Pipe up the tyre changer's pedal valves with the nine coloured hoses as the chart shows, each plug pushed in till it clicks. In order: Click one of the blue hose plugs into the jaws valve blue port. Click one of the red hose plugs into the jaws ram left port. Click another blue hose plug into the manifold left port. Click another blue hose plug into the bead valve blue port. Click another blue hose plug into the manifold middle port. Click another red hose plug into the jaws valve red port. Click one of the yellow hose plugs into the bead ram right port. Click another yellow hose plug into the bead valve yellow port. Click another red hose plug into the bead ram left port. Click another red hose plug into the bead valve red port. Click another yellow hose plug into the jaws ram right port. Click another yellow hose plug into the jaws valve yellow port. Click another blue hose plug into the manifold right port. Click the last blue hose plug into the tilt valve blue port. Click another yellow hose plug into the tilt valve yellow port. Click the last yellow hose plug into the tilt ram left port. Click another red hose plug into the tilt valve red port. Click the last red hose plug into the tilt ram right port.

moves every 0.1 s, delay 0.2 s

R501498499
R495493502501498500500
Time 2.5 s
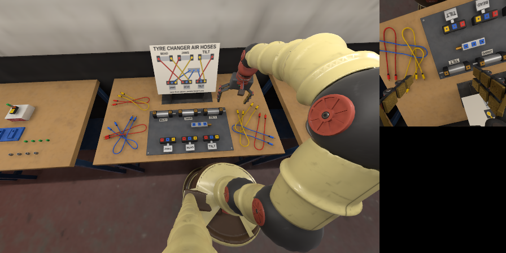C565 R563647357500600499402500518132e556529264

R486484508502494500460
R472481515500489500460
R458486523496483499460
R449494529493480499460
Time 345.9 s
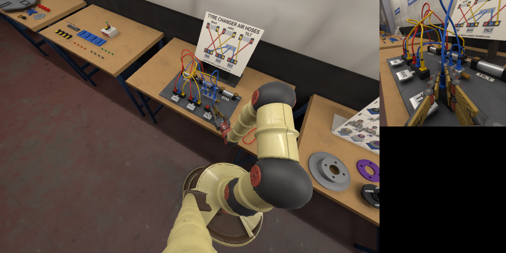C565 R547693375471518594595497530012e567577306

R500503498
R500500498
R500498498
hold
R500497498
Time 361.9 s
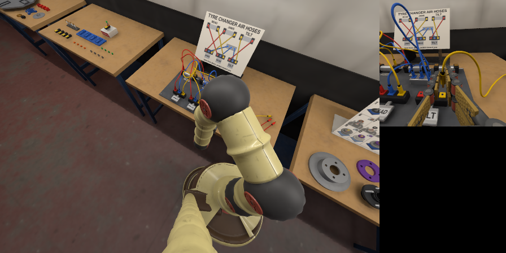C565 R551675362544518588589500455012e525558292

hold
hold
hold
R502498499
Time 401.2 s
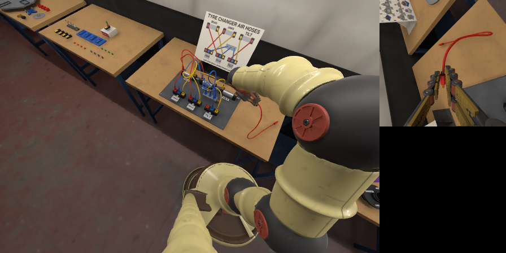C565 R597648357567573514439565454012e553533265

R453500495486468479500
R453502498487469478500
R453506501488469477500
R454511507488470476500
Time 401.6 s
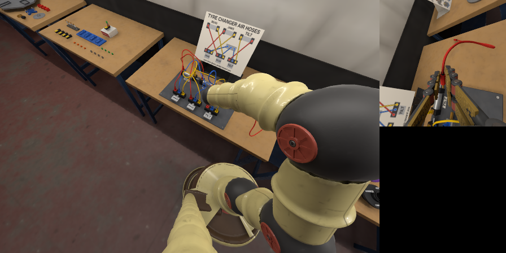C565 R577647355576557533487563423012e547534262

R455515511488471476500
R455519514489472475500
R454522517491472474500
R453526519493472474500
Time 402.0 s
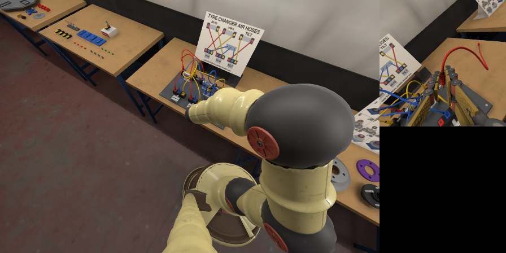C565 R561650357574541553533547418012e538538268

R455529520493474476500
R465531519494480481500
R478532518496487486500
R491530514497494492500
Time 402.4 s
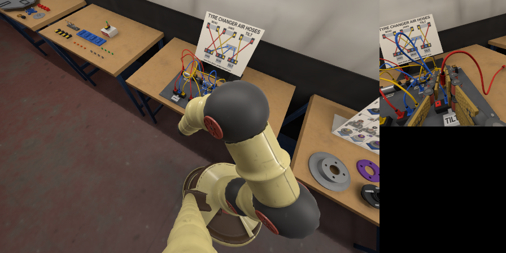C565 R540661366559523577577514437012e524549279

R499526511498498496500
R502515506
R503505501499500500500
hold
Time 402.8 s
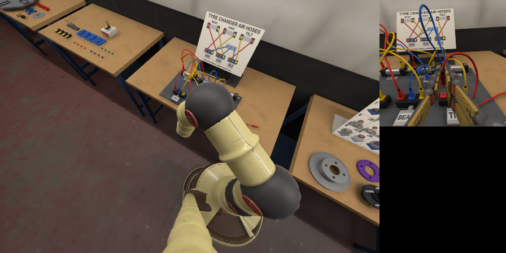C565 R533673372553519583584500446012e516560289

hold
R501499499
hold
hold
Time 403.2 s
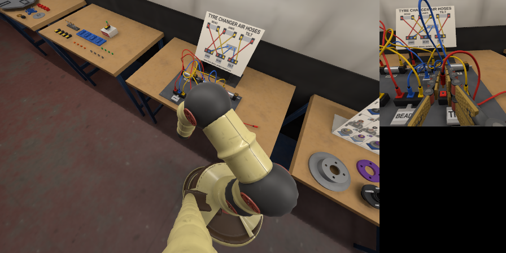C565 R534675372553519583584500446012e516561291

R502499500
hold
hold
hold
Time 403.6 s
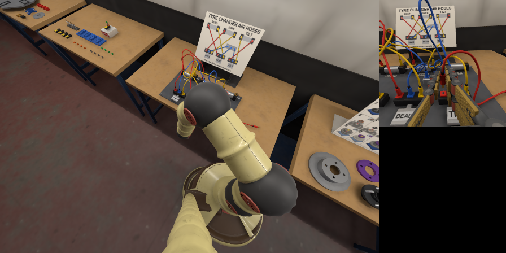C565 R534675373553519583584500446012e516561291

hold
hold
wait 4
R501511501
R501523503
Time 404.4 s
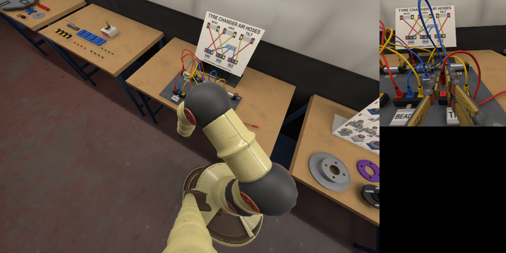C565 R534675373553520583584500446012e516562291

R503527505
R504521506
R506514507
R508509508
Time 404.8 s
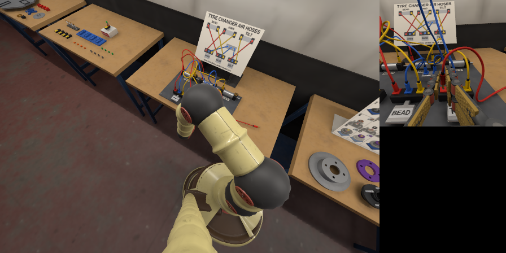C565 R534681374553519582584500446012e513568296

R508505509
R507503509
R505501506
R503500502
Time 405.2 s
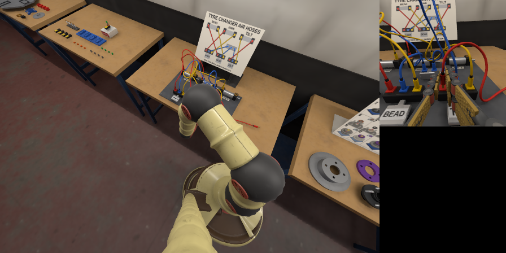C565 R537688378553519583584500446012e514573300

R501499500
hold
hold
hold
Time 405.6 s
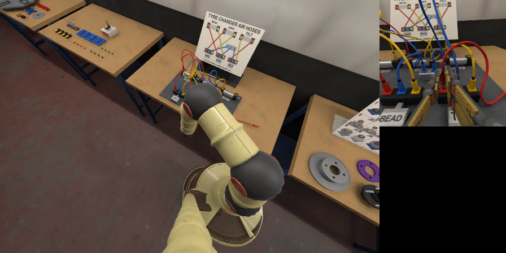C565 R538689380553519583584500446012e515573302

hold
R501498498
R502497498
hold
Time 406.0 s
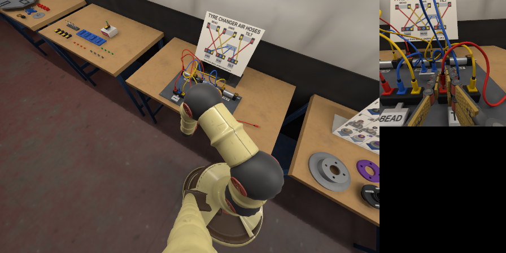C565 R538689380553519583584500446012e515573302

R501498498
hold
hold
R501498499
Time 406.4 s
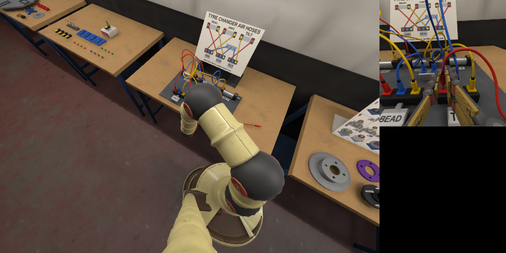C565 R538688380553520583584500446012e515573301

hold
hold
hold
hold
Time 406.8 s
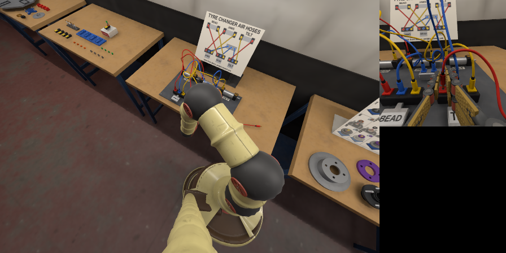C565 R538688380553519583584500446012e515573301

hold
hold
hold
R500499498
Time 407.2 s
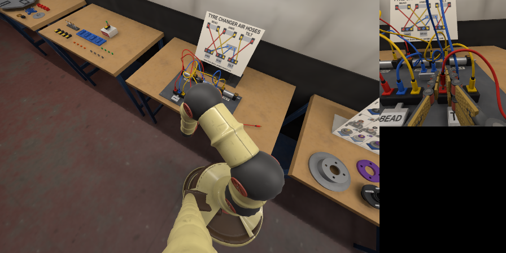C565 R538688380553519583584500446012e515573301

R500500498
R500501498
R501502499
R501502499
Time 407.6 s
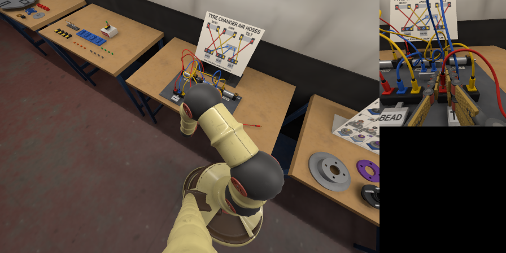C565 R538689380553519583584500446012e515573301

R501501499
hold
hold
hold
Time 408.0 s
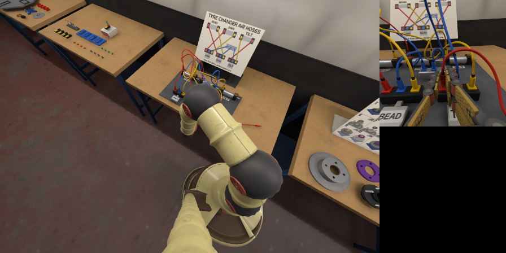C565 R538690380553519583584500446012e514575302

R501503499
R501508499
R501511499
R501511499
hold
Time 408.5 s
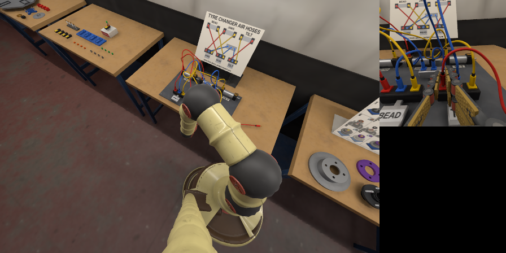C565 R538691380553519583584500446012e514576303

hold
hold
R501502499
R501499499
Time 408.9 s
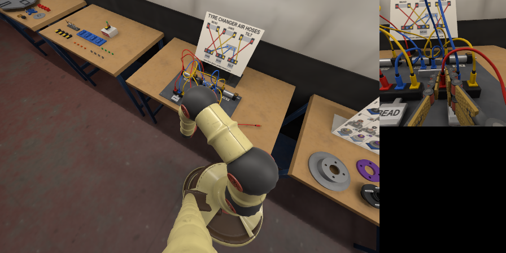C565 R537693381553517583584500446012e513579305

R501498499
R501497499
hold
hold
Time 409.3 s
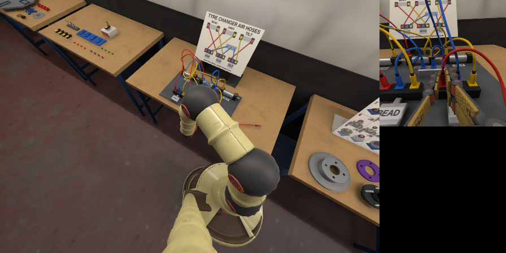C565 R537693380553519583584499446012e513577304

hold
hold
R501498499500500500515
R501498499500500500509
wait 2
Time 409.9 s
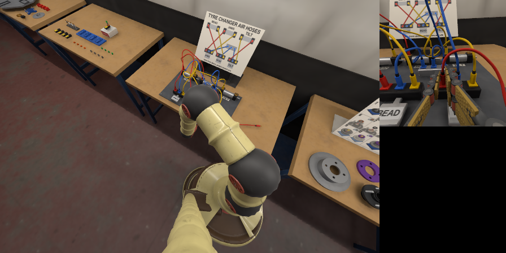C565 R538693380553520583584499446012e514577303

hold
hold
R500499498
R497497493
R493495486
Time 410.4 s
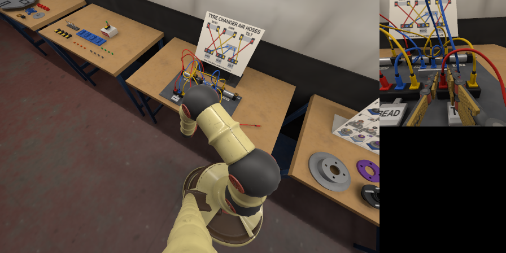C565 R538693380553520583584499446021e514577303

R488487478500499502500
R486478472501499505504
R490464469505505515500
R498455471509513524500
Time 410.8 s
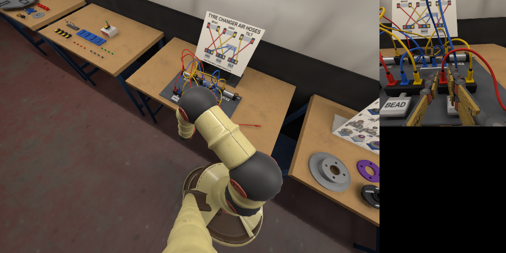C565 R534690373552521583585501447021e512575299

R509452478512520531500
R519457484513524533500
R528465488514527532500
R533473488513528530500
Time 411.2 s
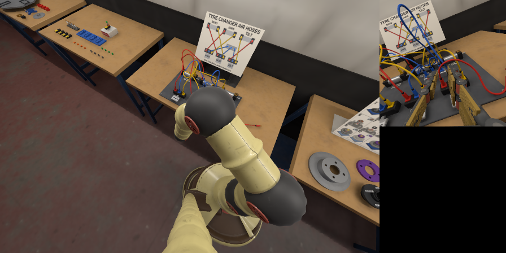C565 R534674364558529576568534435025e517558285

R538480487513530529500
R540483487513531528500
R542484486514532527500
R543485486514532525500
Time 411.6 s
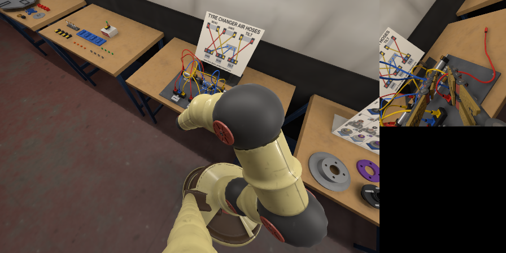C565 R547664359569543558519566428025e529546275

R543486486515533524500
R541487487516533524500
R539488487517533523500
R538489487517534522500
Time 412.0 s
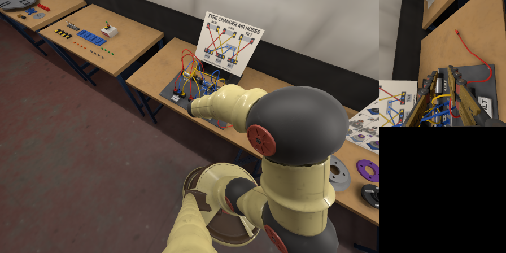C565 R563659354572559537465577446025e541539267

R538490488517535520500
R538492490517535520500
R539498491517536518500
R540502493516537517500
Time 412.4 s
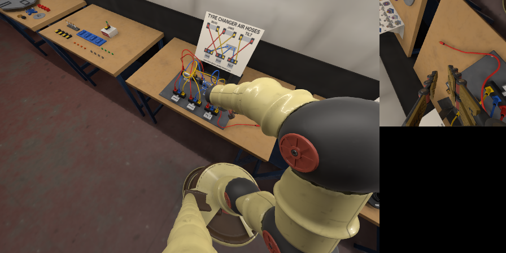C565 R578656350565573520427567491025e549536260

R540508496515538516500
R539512498515538516500
R538515499516538515500
R538516499516538514500
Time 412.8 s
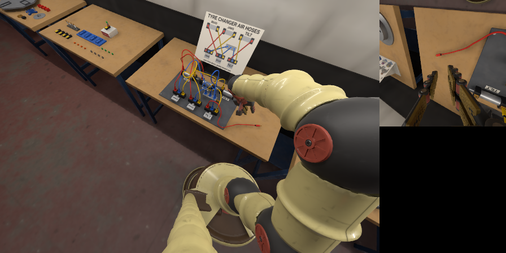C565 R594658348552585507422544545025e554535260

R539517499515539513500
R539518500515539513500
R539521501514539512500
R537524500513538511500
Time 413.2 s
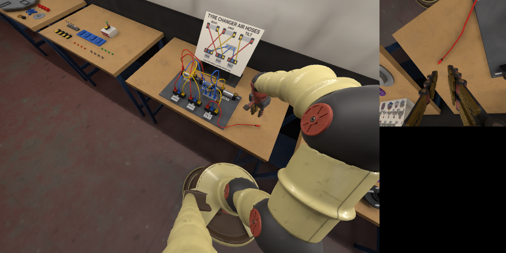C565 R609666348536593501453517587025e561537265

R531530500509532509500
R524533499505524507500
R514532499501513504500
R507527499499506502500
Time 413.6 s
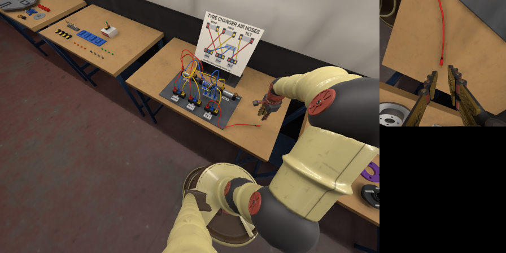C565 R621675348523597501495500600025e570542273

R501516499499501501500
hold
hold
hold
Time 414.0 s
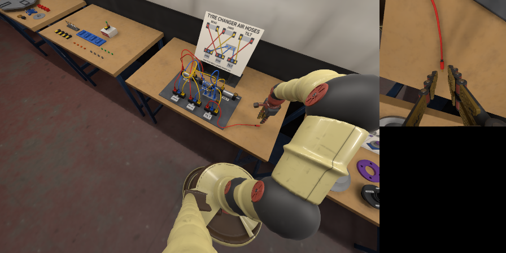C565 R625687348518598498508500600025e576547280

hold
hold
hold
R499499500
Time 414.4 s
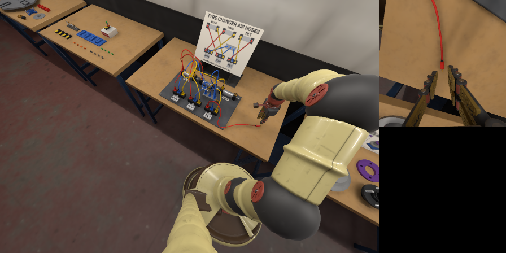C565 R625686348518598499508500600025e576547281

hold
hold
hold
R499511498500501500500
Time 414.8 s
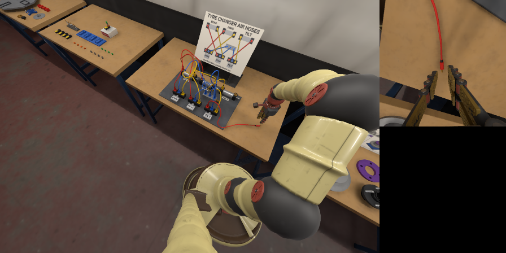C565 R625687348518598499508500600025e576547281

R499524498500502501500
R498534497500502502500
R499532499500502501500
R500526498
R500519498501501500500
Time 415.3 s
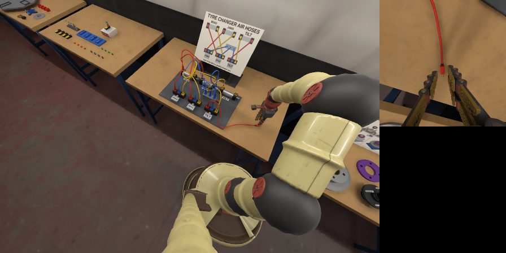C565 R624695348517599498510500600025e579551285

R500514498
R500510499
R500505500
hold
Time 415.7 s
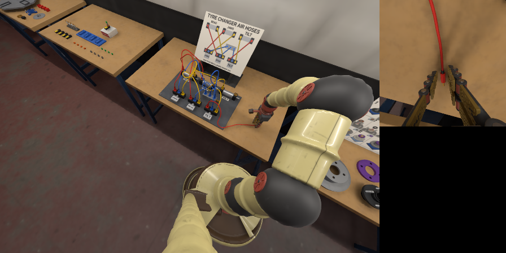C565 R624704348516599498511500599025e581556289

R499499499
hold
hold
hold
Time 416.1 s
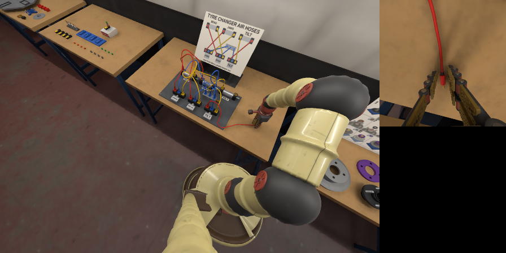C565 R624706348516599498511500599025e582557290

R500500499
R500501499
hold
hold
R500501499
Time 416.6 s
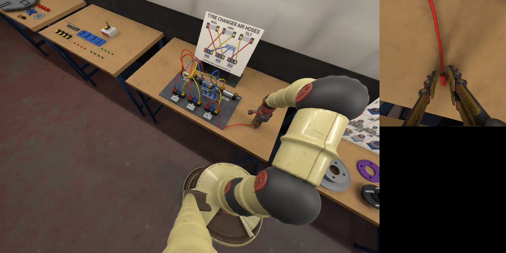C565 R624706348516599498511500599025e582557290

R500502499
R499503499
hold
hold
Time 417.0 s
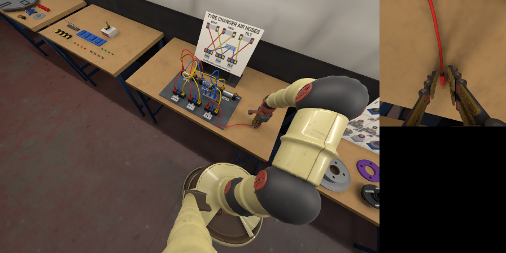C565 R625707348516599499511499599025e582557290

hold
R501501496
R503500495499500500475
hold
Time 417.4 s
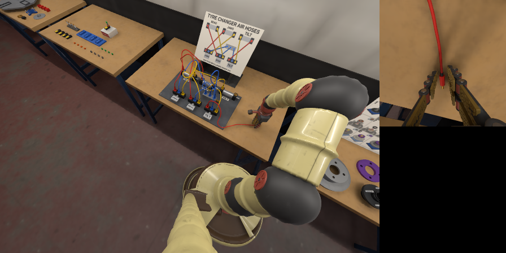C565 R625707349516599499511499599025e582557291

hold
hold
hold
hold
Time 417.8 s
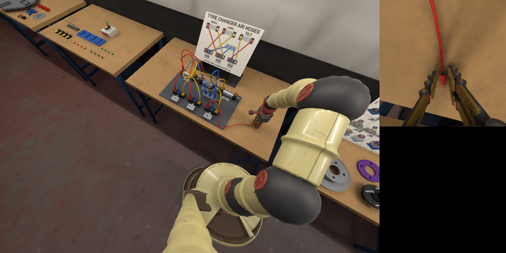C565 R625707348516599499511499599021e583557290

hold
hold
hold
R500496498
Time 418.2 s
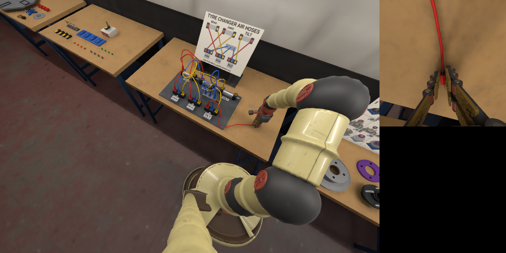C565 R625707347516599499511499599013e582557290

R500492498
R499484499
R499477500
R498468501
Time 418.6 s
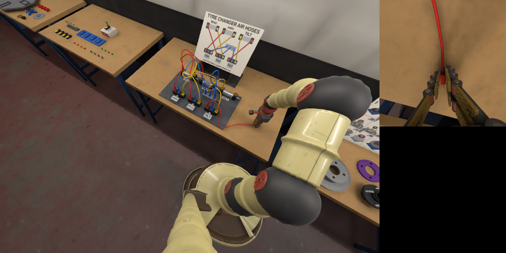C565 R625705347516599498511500599012e582557289

R496464500
R495464501
R495468501
R496480500
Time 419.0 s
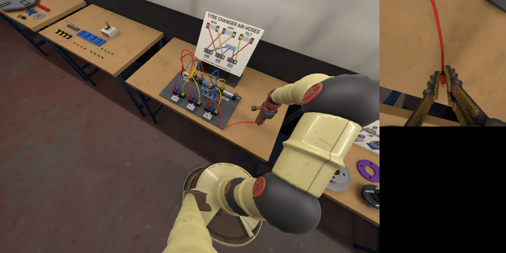C565 R624693347516599499511500599012e579551284

R498491500
hold
hold
hold
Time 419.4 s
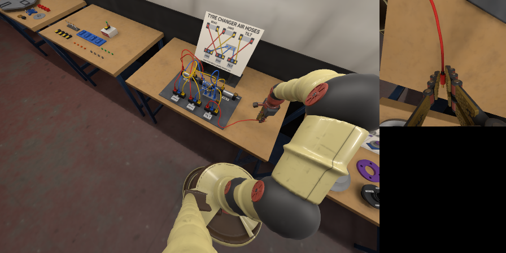C565 R623687348516599498511500599012e576547281

hold
hold
R500498498
hold
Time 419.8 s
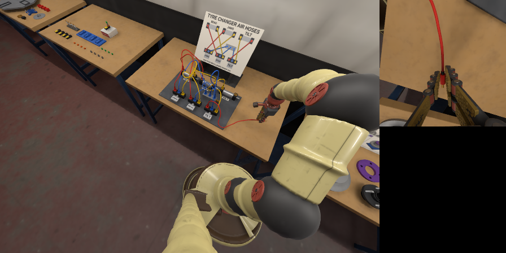C565 R623687348516599498511500599012e576547281

hold
hold
R498482501500501501500
R496465503501503504500
R493450508502509511500
